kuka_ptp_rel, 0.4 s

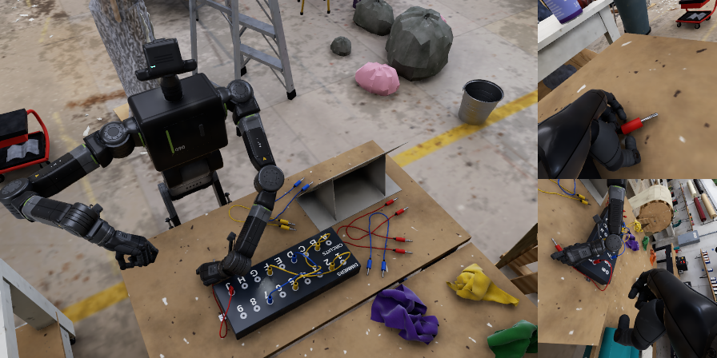R joints 73 78 -57 115 101 -64 -48, 436 -302 334, 41 -11 -91, 26 97 0, 17, tips 17 24 106, 17 69 107, 6 43 74, -10 40 66, -22 39 59. L joints 61 -2 -90 47 109 -69 -70, 381 -101 -1, -23 10 -97, 41 91 0, 17, tips 17 -24 107, 17 -69 108, 6 -43 74, -10 -41 66, -22 -39 59. Torso joints 382. Base. Camera 1092 -207 1365, -57 28 -77, 47 88 -3

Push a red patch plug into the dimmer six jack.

L: PTP_REL {A1 -0.08, A2 -0.18, A3 0.03, A4 -0.33, A5 -0.03, A6 -0.03, A7 -0.15}
L: GRIP(10.2)
L: SET_thumb({thumb_x 1.1, thumb_y -5.4, thumb_z 0.0})
L: SET_index({index_x 0.5, index_y 5.2, index_z 0.2})
